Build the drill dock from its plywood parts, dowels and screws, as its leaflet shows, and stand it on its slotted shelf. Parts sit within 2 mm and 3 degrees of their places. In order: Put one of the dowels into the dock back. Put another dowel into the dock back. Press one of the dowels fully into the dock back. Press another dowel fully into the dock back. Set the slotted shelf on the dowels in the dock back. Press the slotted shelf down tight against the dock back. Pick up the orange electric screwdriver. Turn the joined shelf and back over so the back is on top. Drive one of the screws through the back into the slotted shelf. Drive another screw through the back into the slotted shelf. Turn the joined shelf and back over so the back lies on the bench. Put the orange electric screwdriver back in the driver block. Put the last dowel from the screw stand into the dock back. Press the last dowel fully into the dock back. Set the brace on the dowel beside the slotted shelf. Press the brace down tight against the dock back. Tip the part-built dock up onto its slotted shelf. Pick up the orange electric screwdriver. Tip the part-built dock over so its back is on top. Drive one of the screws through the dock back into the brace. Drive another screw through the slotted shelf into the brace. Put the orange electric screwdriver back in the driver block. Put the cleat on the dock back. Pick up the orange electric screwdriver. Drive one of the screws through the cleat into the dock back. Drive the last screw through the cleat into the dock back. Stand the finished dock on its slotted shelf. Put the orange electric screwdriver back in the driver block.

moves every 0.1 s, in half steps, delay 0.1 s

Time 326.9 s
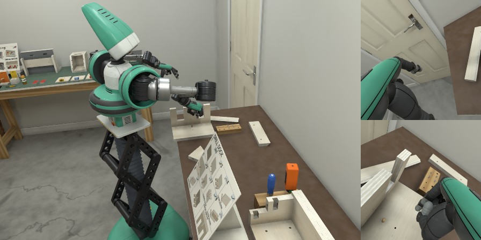C528 R509705648501599515599497516000t521544580i516553626m506543575r490541566l477538560e518631567 L469668707512599508409514460096t515512623i523398626m506394625r490460566l479461559e356622714

R556438430495488493500i501495499 L537538407498526502500
R556438430497488494500 L532534402498526502500e560540506
R553438428497488494500 L529530399501526504500e568542503
R553438428495490495500 L529526397501524504500e569542501
R555436428495490493500 L527526397501524504500
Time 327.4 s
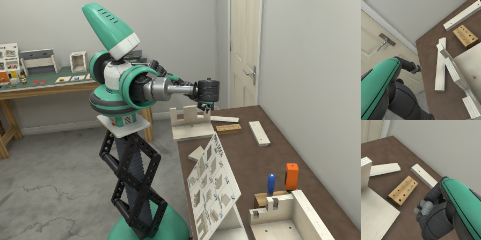C528 R524688629505599513596491528000t521544580i518546624m506543575r490541566l477538560e519618540 L479678681510599505402511483096t515512623i523398626m506394625r490460566l479461559e373634716

R556438430496488493500 L527524399500524502500
R556438430497488494500 L527524397498526502500
R555438428497490494500 L525524397499526504500
R553438428496490493500 L525524397499524504500
R554438430495488493500 L527524397500524502500e579530466
